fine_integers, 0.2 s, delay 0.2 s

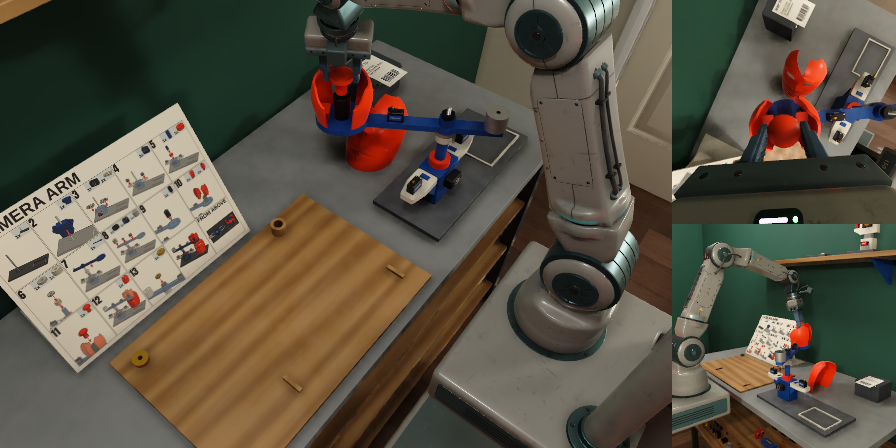R 589 -70 304, 13 -23 -96, -86 -51 1, 44. Base. Camera 50 613 946, 39 -49 -78, -78 -63 0
58877,-6972,30354,25961,-14691,3430,4449,0,0,0

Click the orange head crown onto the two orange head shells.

58939,-6899,29206,25861,-14579,3166,3459,-5,-7,0
